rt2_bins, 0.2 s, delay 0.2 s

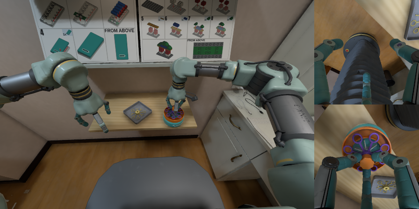R 513 -124 102, -1 -1 -100, -37 93 0, 23, tips 0 -19 145, 18 9 146, -17 10 146. L 395 232 161, 0 0 -100, 94 -35 0, 99, tips 0 58 147, 50 -29 147, -50 -29 147. Base. Head -3 44. Camera 106 -3 534, 72 -4 -70, -5 -100 0

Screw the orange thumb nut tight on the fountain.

0 128 128 128 127 127 60 240 128 128 128 128 128 128 128 128 128 128 128 128 128 128 128 76 128 128 128 128 128 128 128 128 128 128 128 128 128 128
